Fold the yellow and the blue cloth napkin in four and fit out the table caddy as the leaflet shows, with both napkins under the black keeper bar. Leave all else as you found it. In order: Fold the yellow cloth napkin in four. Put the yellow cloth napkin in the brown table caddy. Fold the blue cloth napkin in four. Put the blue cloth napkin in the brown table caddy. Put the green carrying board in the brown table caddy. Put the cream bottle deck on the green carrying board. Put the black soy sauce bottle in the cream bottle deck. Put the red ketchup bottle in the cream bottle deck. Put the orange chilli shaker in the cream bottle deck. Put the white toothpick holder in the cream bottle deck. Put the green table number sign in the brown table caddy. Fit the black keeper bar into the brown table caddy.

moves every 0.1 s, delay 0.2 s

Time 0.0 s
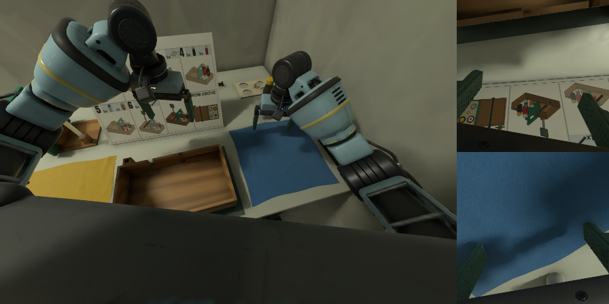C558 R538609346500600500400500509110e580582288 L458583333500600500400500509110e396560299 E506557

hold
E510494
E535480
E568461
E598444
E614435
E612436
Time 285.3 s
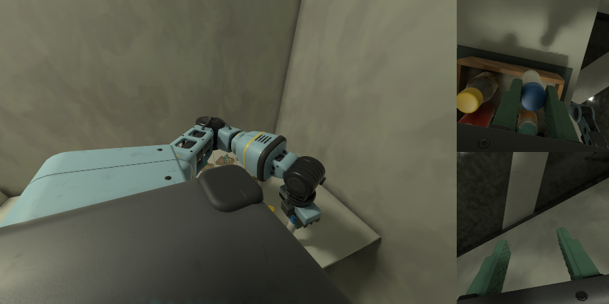C535 R613590157509600500494501600054e558531099 L550618319517598506533500406025e482562367 E562535

L492514495
L495511497
hold
hold
L500500500
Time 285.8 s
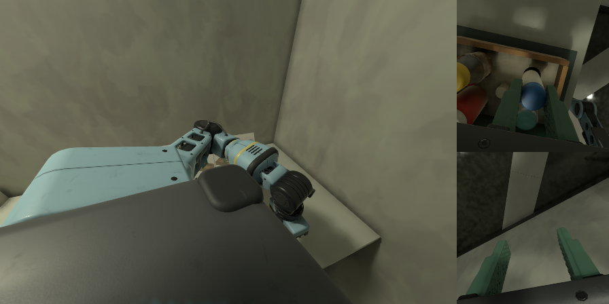C535 R613590157509600500494501600054e558531099 L544624315517598505533500406025e480565366 E562535

hold
L500501500
L502502500
L503503500
L502504500
L501504500
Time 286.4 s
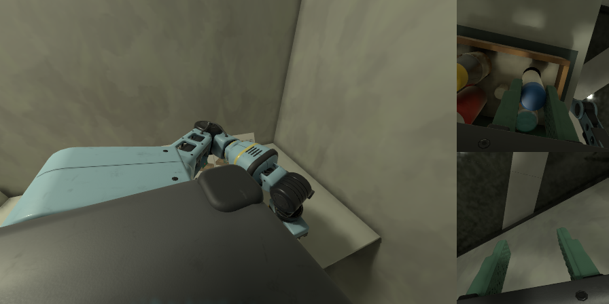C535 R613590157509600500494501600054e558531099 L545626315517598505533500406025e481565366 E562535

hold
hold
L500500500
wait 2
L500502499
L500504499
L500504499
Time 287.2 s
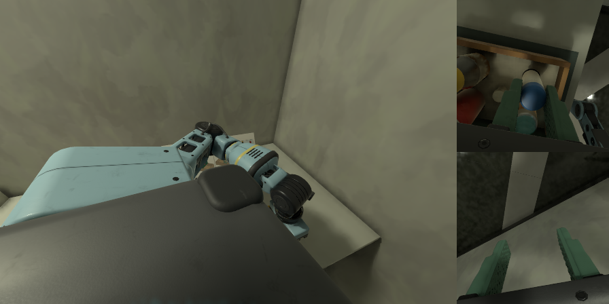C535 R613590157509600500494501600054e558531099 L545627315517598505533500406025e481566366 E562535

L500504500
L500505500
L500506500
L500505500
L500505500
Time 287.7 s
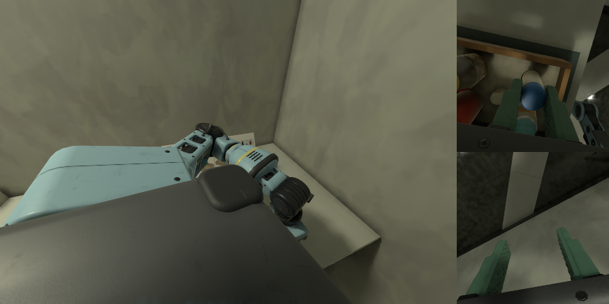C535 R613590157509600500494501600054e558531099 L545630315517598505533500406025e481567366 E562535

L500505500
L500506500
L500506500
L500506500
L501505501
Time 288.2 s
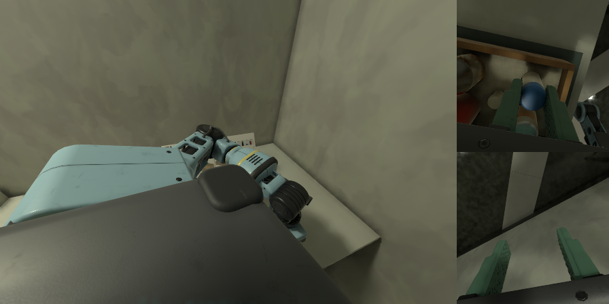C535 R613590157509600500494501600054e558531099 L545632315517598505533500406025e481569366 E562535

L500505501
L500505500
L500505500
L500504500
L500504499
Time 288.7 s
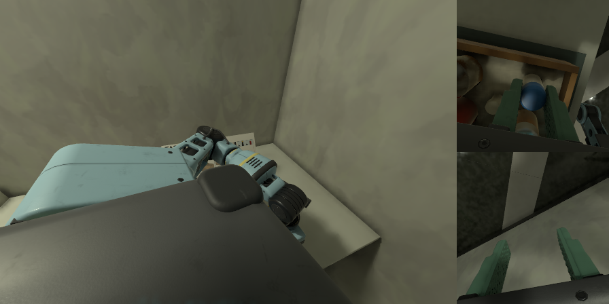C535 R613590157509600500494501600054e558531099 L545635315517598505533500406025e481570365 E562535

L500504499
L500503500
L500500500
hold
hold
hold
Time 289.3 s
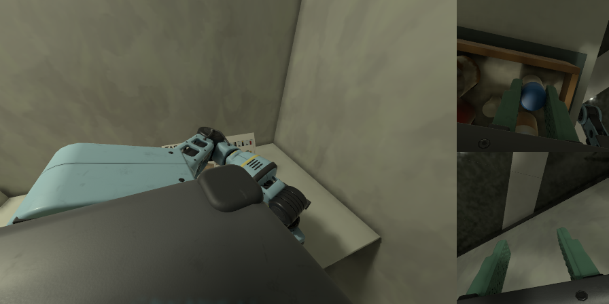C535 R613590157509600500494501600054e558531099 L545636315517598506533500406025e481571365 E562535

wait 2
L500500500500500500515
L499500500500500500511
hold
L500500500
hold
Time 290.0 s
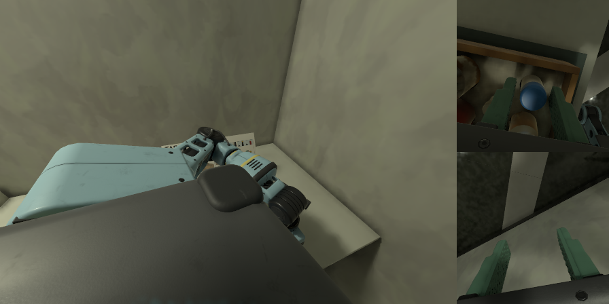C535 R613590157509600500494501600054e558531099 L545636315517598505533500406036e481571365 E562535

hold
L501493499
L502484499
L503475500
L504469501500499501500
L503467501498496505500
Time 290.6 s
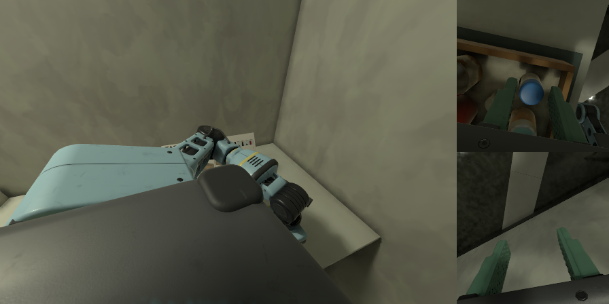C535 R613590157509600500494501600054e558531099 L546628315517598506534500406036e482568366 E562535

L503468501497493508500
L503469502496492510500
L503470501496491510500
L502474501497489507500
L501478502499487503500
